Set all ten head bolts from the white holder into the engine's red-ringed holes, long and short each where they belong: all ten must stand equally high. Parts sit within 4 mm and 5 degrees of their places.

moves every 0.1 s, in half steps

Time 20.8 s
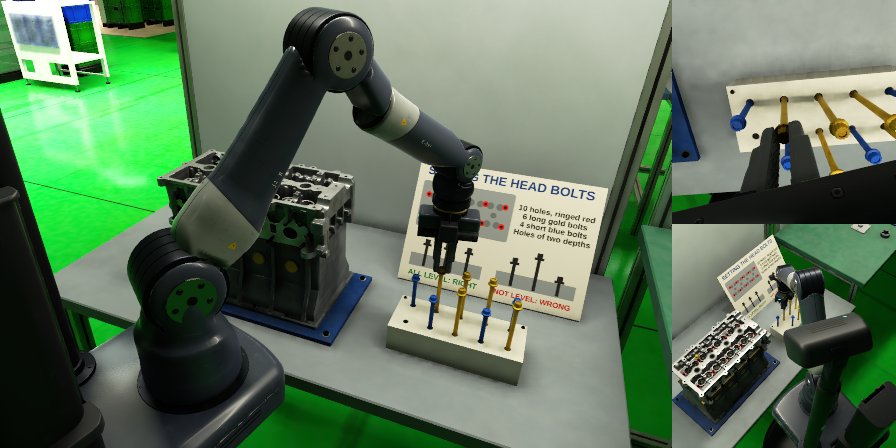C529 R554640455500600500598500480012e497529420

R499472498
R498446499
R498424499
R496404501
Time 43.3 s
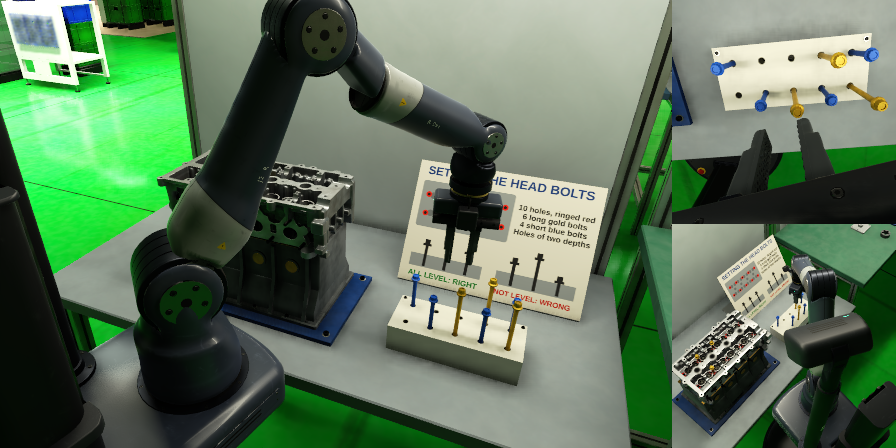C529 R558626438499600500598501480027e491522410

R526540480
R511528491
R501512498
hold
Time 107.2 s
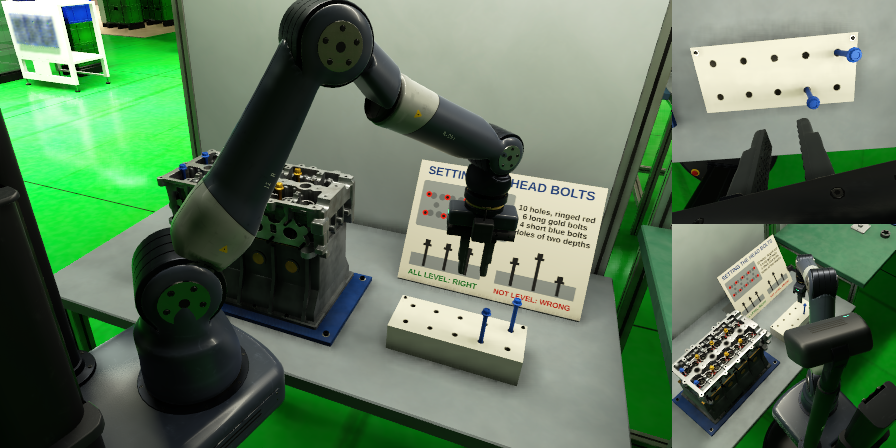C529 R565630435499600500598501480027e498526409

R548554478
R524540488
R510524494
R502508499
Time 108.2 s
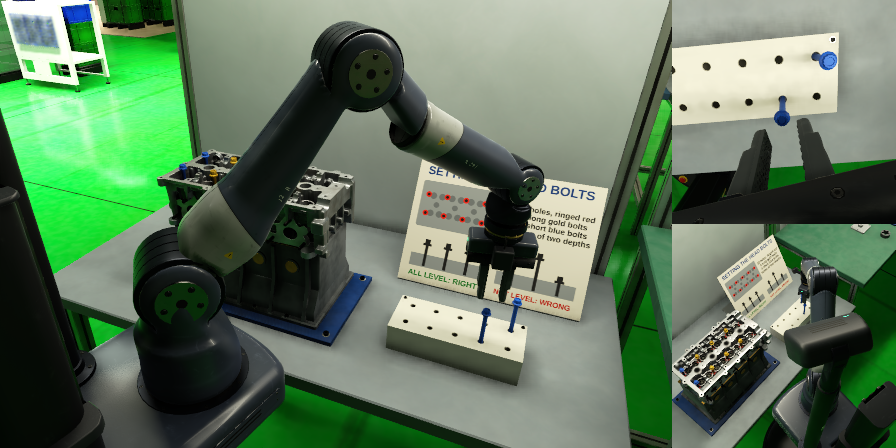C529 R572639432500600500598500480027e506532410

hold
hold
R498506499
R498516499
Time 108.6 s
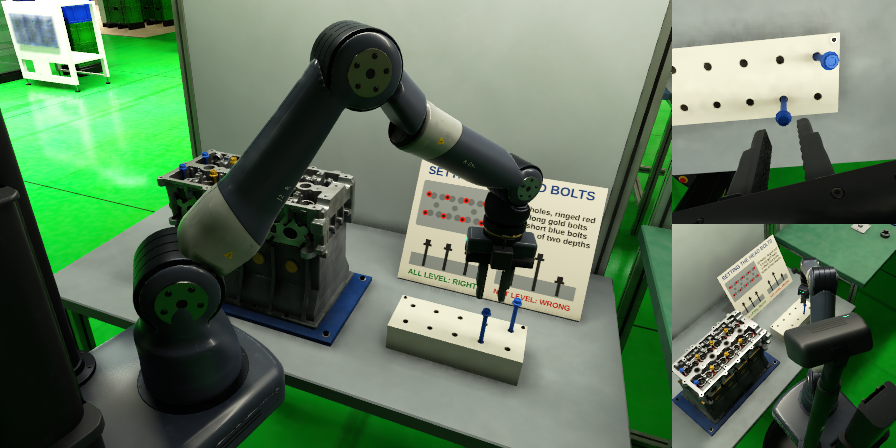C529 R571640432500600500598500480027e506532410

R498528499
R498536499500500500494
R498530499
R498520499
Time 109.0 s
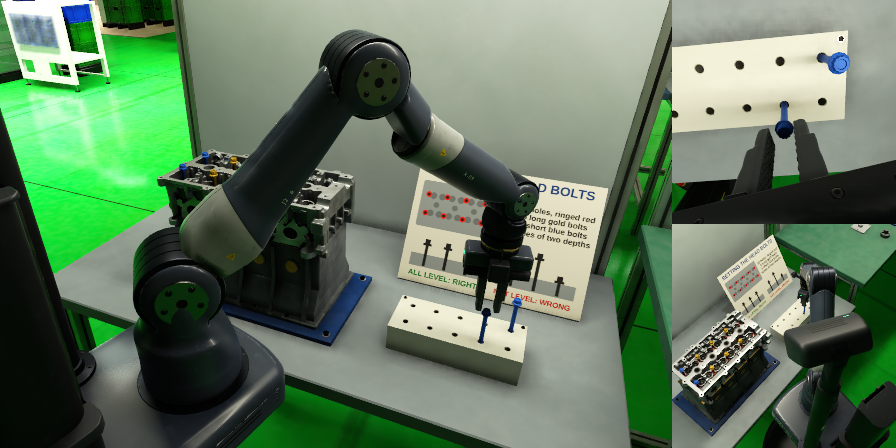C529 R571647432500600500598500480021e508535411

hold
hold
hold
R498500499501500498479
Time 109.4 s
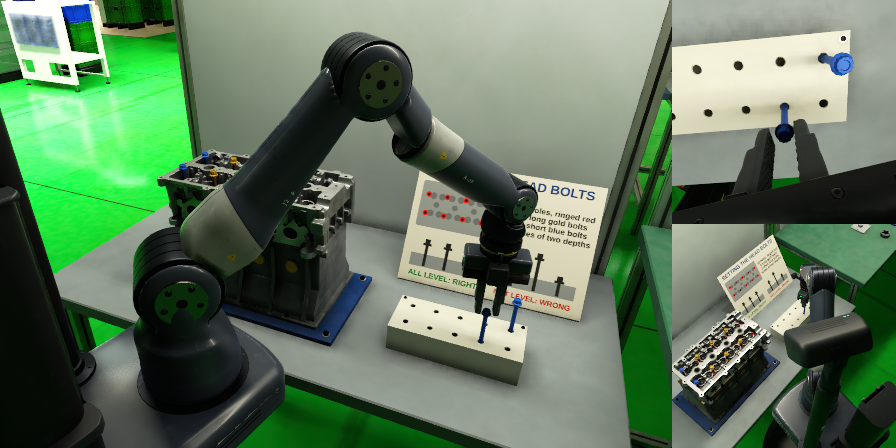C529 R571648432500600500598500480021e509536411

hold
hold
hold
R501492498
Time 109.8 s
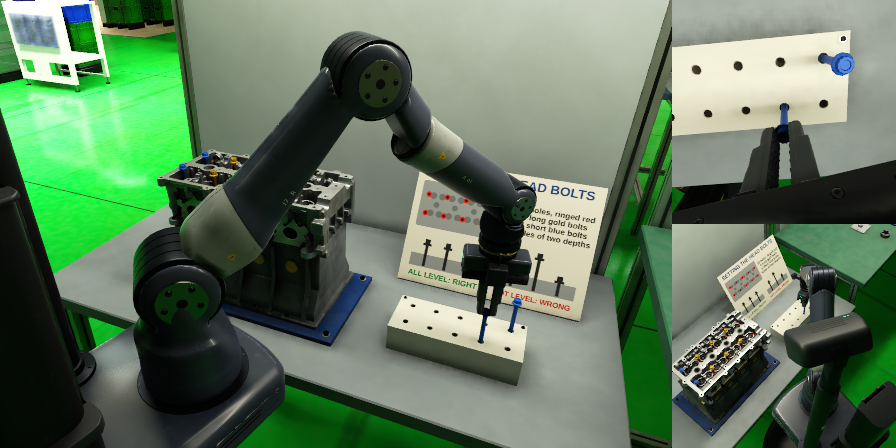C529 R571648432500600500598500480012e509535411

R499480498
R498462499
R498438499
R496418501
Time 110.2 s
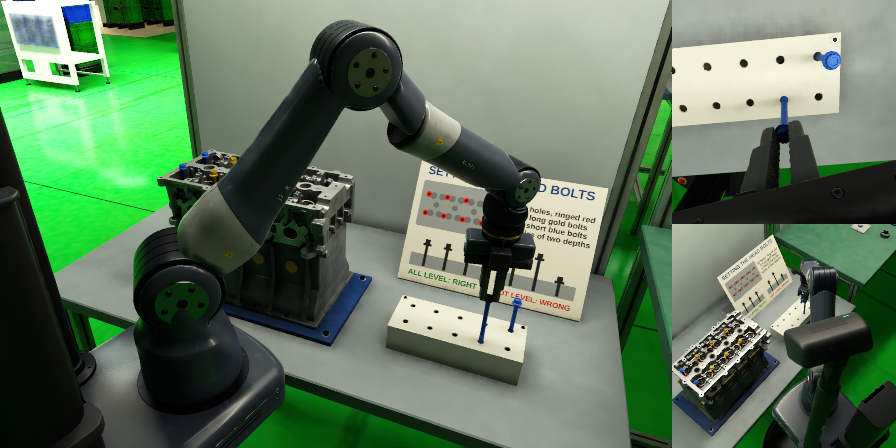C529 R571638432501600500598499480012e505532410

R493404504
R479402515
R463410527
R450418538
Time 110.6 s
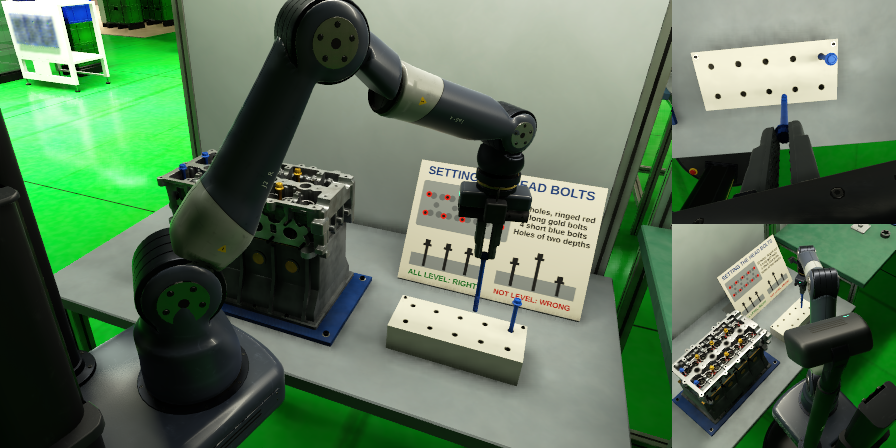C529 R565617437501600500598499480012e495524408

R440430546499500502500
R434434550
R432438552
R432440550
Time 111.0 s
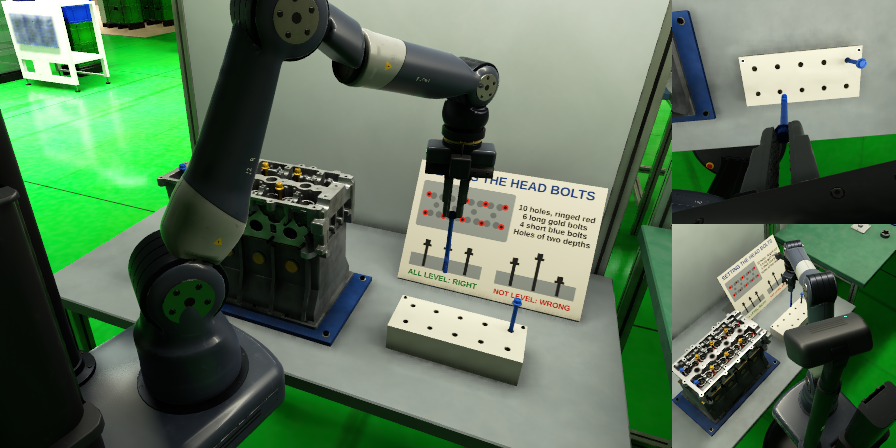C529 R551603448500600500598500480012e482517409

R434440552
R433438554
R434440552
R431438554
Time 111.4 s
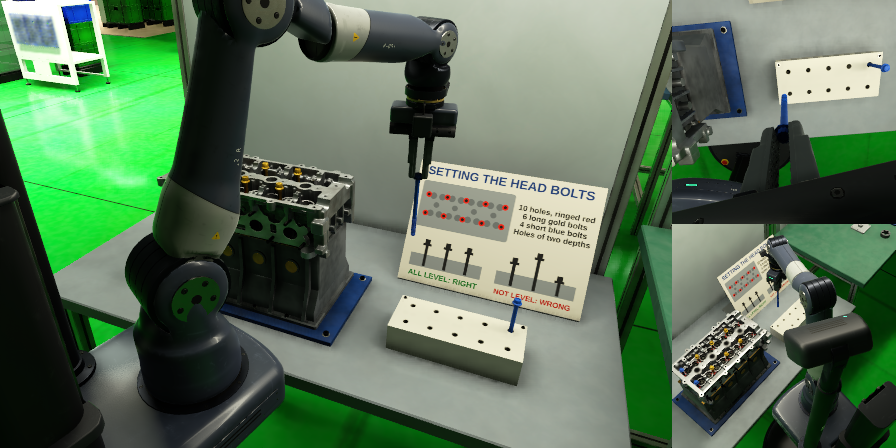C529 R537590460500600500598500480012e472513409

R432440552
R434440552
R434440552
R431440554
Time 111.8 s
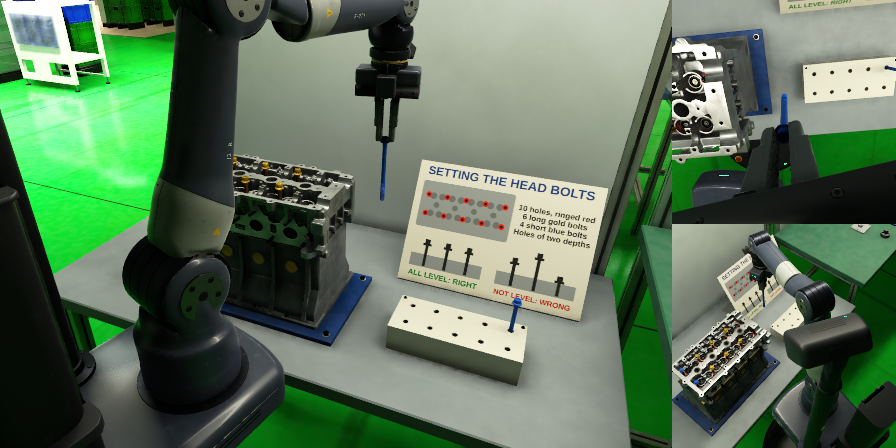C529 R522576472500600500598500480012e465512410

R429444555
R429456555
R423470560
R429494555
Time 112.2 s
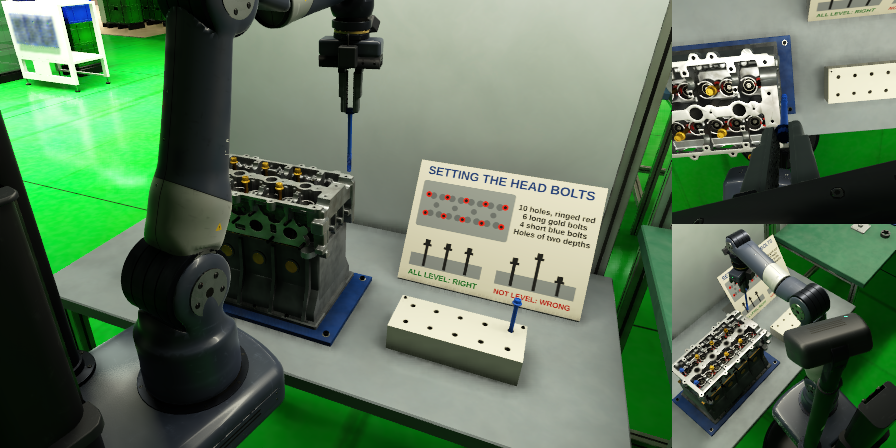C529 R506568486501600500598499480012e461512413

R442522544
R463534527
R485532510
R498520501
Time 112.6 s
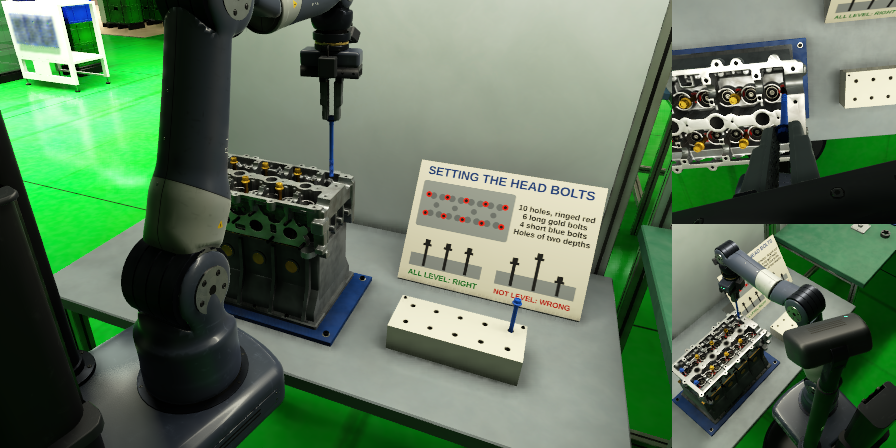C529 R499575491500600500598500480012e460512416

R501508498
hold
hold
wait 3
R503498497
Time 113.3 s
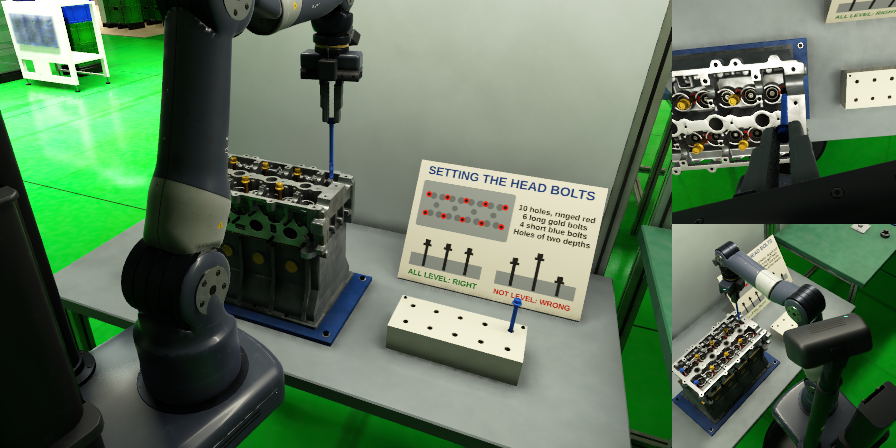C529 R499575491500600500598500480012e460512416

hold
hold
hold
R499506498
R498516499
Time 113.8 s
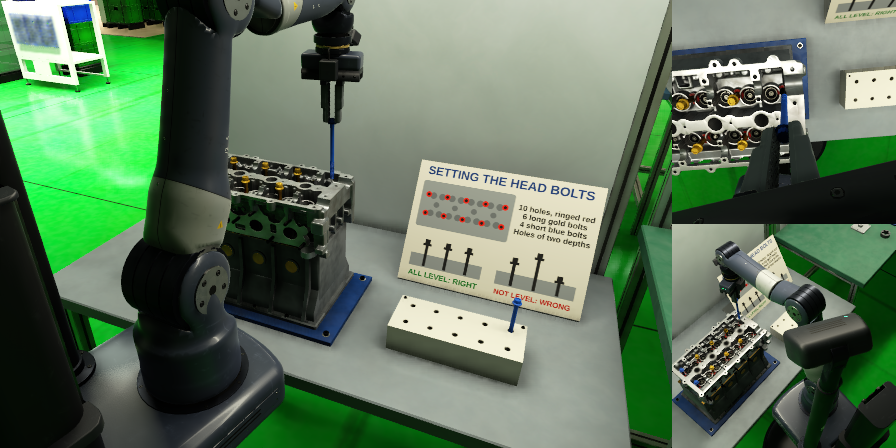C529 R499576491500600500598500480012e460512416

R500524500
R501530498
R501528498
R501524498
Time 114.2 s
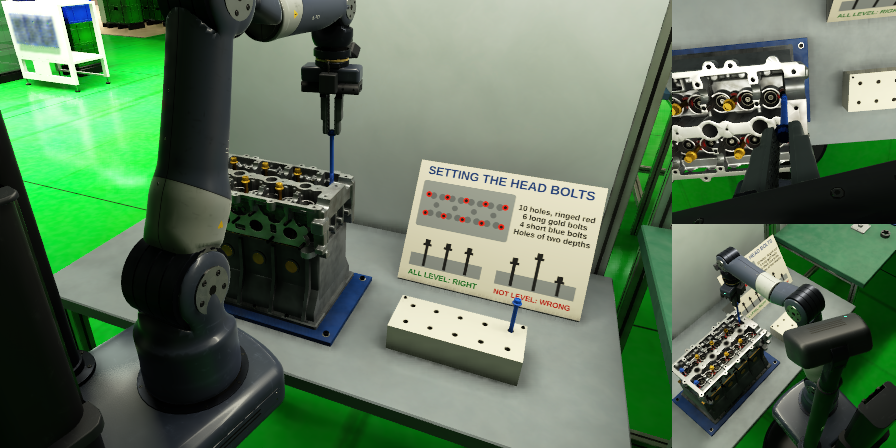C529 R499582491500600500598500480012e460513416

R501524498
R501524498
R501524498
R501526498
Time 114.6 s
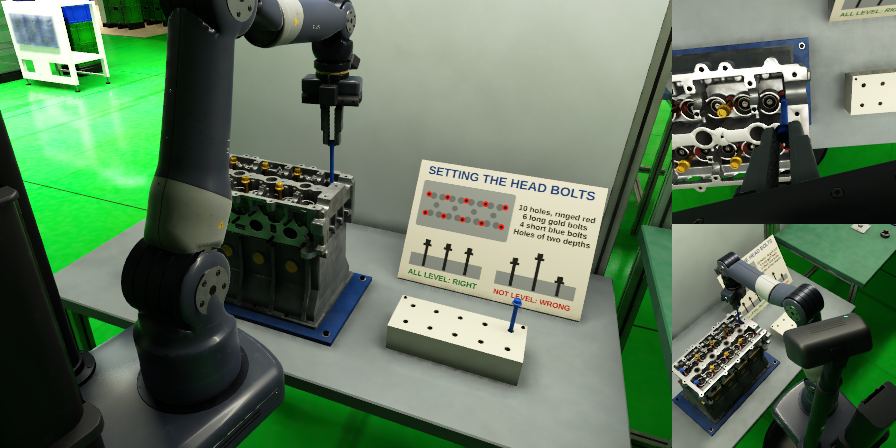C529 R499588491500600500598500480012e461513417

R501526496
R501522498
R501522498
R501524498
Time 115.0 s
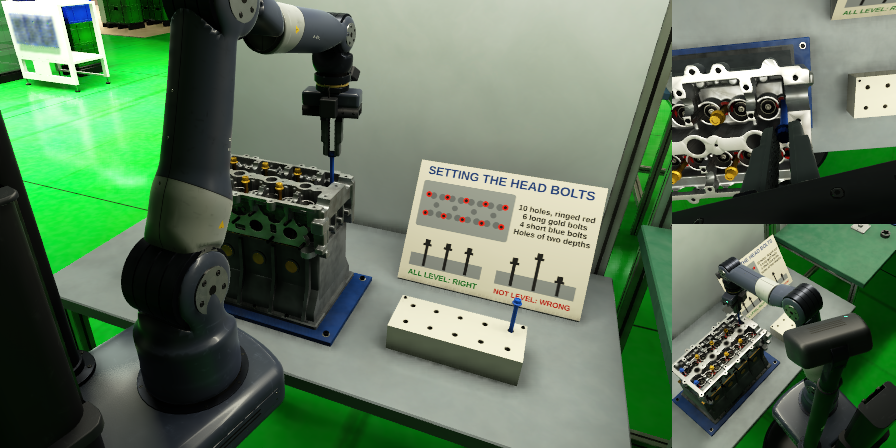C529 R499594491500600500598500480012e461513418

R501530498
R501536498
R501540498
R501540498
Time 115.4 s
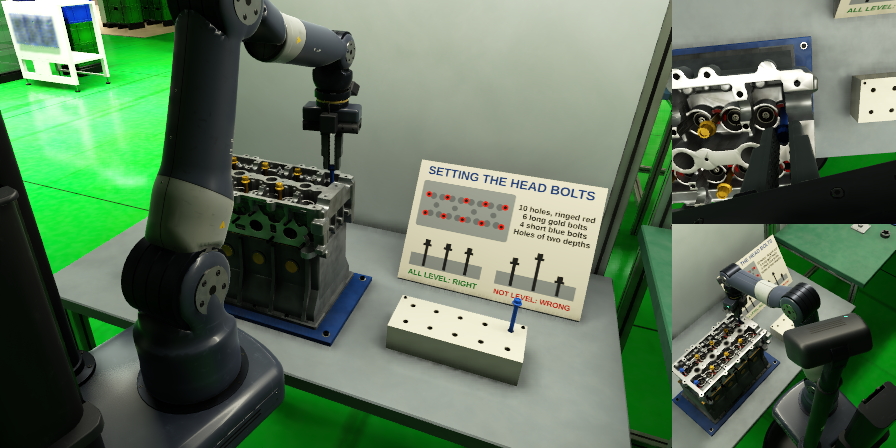C529 R499602491500600500598500480012e462514420

R501530498
R499518498
R501508498
hold
